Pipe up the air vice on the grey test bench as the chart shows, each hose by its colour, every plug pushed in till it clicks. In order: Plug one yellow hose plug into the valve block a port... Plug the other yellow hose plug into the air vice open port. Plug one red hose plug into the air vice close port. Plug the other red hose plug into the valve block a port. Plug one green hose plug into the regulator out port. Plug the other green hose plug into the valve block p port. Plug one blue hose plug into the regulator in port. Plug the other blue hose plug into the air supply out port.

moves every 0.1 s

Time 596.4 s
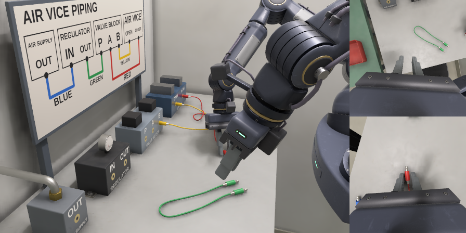C524 R542626466506594468402500481013e583519522 L523575365468592523559500580023e608479359

hold
hold
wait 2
R501496501
R499489501
R495477502
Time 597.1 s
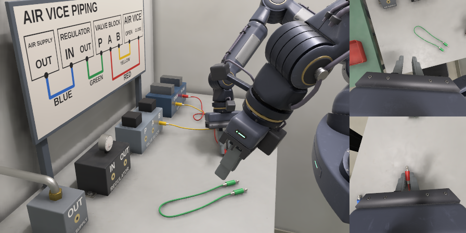C524 R542625466507594468402500481011e584518522 L523575365469592523559500580023e608479359

R491468504500501500500
R487465506500506500500
R484469506500513500500
R482479507500522499500
R481489508500529498500
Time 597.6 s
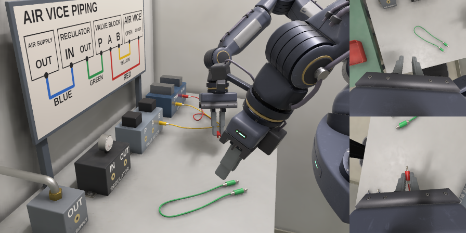C524 R535610469501595467400501498011e589511522 L523575365468592523559500580023e608479359

R480496508500534498500
R480499508500536498500
R480500508499537499500
R481500509499536499500
R480500509499538499500
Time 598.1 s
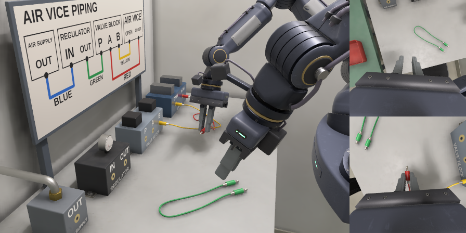C524 R524609473485594471418505558011e589506516 L523575365468592523559500580023e608479359

R480500509499538499500
R480499510498538499500
R480499510498538499500
R481500510498538500500
R482500510498536500500
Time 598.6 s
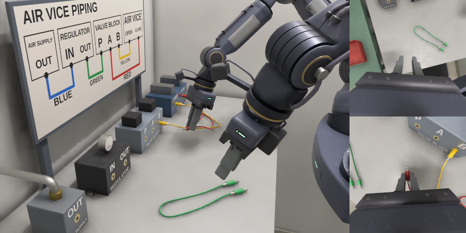C524 R513610478471594483472509596011e587502503 L523575365468592523559500581023e608479359

R482500510498536500500
R481501510498535500500
R479505510499528501500
R478510510500521501500
R478514510500512500500
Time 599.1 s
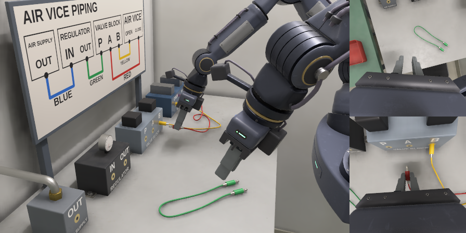C524 R502612483466594498526511596011e581504488 L523575364468592523559500581023e608479359

R479515509
R484513507
R489509504500500501500
hold
R500500501
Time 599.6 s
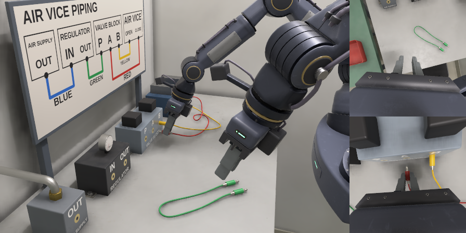C524 R495618485465594500530511595011e575512488 L523575365468592523559500581023e608479359

hold
hold
R496499502
R491499504
R490499504
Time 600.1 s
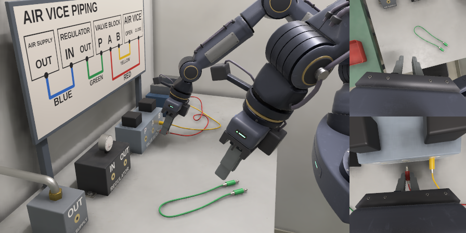C524 R492618486465594500530511595011e574513488 L523575364468592523559500581023e608479359

R491499504
R492498503
R492499504
R491498504
R489498504500500502500
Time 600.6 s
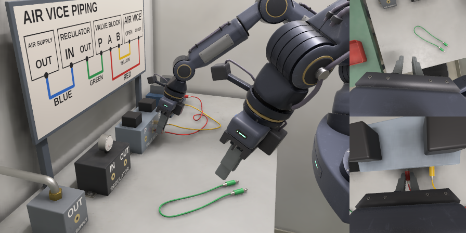C524 R488618488466594499530511595011e572517489 L523575364468592523559500581023e608479359

R488498504
R488498504
hold
hold
R498498501
